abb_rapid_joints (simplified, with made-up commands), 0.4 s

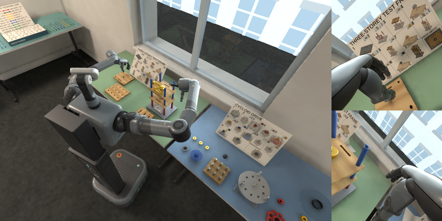R joints 69 108 -65 106 -83 53 -161, 539 -359 304, 0 0 -100, 100 0 0, 96, tips 17 -13 122, 29 106 123, 6 107 125, -18 107 121. L joints 44 58 -34 86 62 -62 13, 700 315 173, -1 -1 -100, -97 26 0, 36, tips 17 -20 124, 26 -73 125, 6 -73 125, -13 -40 67. Torso joints 592. Base. Camera -325 -618 1207, 57 27 -78, 46 -89 3
T_ROB_R: MoveAbsJ [69.0,108.5,-65.4,105.6,-83.0,53.4,-161.4], v10, fine, tool0;
T_ROB_R: g_MoveTo 96.0;
T_ROB_R: Set_thumb [16.9,-12.6,122.0];
T_ROB_R: Set_index [29.1,106.0,123.5];
T_ROB_R: Set_middle [5.6,106.9,124.6];
T_ROB_R: Set_ring [-18.0,106.8,121.1];
T_ROB_L: MoveAbsJ [44.1,57.6,-34.4,85.9,62.2,-62.3,13.4], v10, fine, tool0;
T_ROB_L: g_MoveTo 36.5;
T_ROB_L: Set_thumb [16.6,-20.3,123.9];
T_ROB_L: Set_index [25.9,-73.2,124.8];
T_ROB_L: Set_middle [5.6,-73.2,124.8];
T_ROB_L: Set_ring [-13.1,-40.2,66.8];
Set_torso [591.8];
Set_base [0.0,0.0,0.0];

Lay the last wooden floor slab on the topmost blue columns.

T_ROB_L: MoveAbsJ [45.3,52.4,-35.5,66.6,66.7,-54.3,-2.9], v300, fine, tool0;
T_ROB_L: g_MoveTo 36.4;
T_ROB_L: Set_thumb [16.5,-20.1,123.8];
T_ROB_L: Set_index [25.8,-73.3,124.8];
T_ROB_L: Set_middle [5.6,-73.8,124.1];
T_ROB_L: Set_ring [-13.2,-40.5,66.1];
